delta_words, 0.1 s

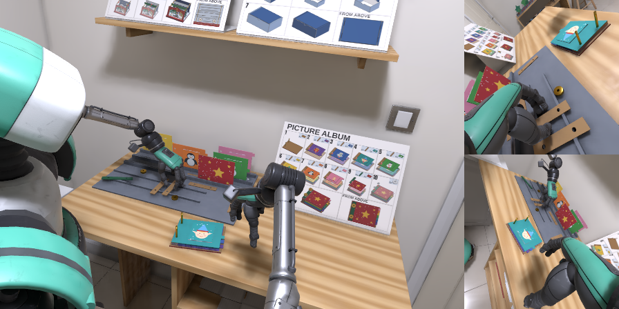R 69 511 615, 0 100 -2, -39 2 92, 86, tips 16 -4 124, 24 97 126, 6 97 125, -10 41 66, -21 39 60. L -173 649 1002, 3 100 0, -95 3 31, 24, tips 15 -27 124, 24 -66 126, 7 -67 125, -10 -40 66, -22 -39 60. Base. Camera 679, 3 45 89, 100 -8 0

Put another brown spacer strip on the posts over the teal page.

R right 0 close 1t500500500i500500500m500500500r500500500l501500500 L left 1 down 8 tipaway 0 close 1t500500500i500502500m500501500r500500500l500500500 B500500500
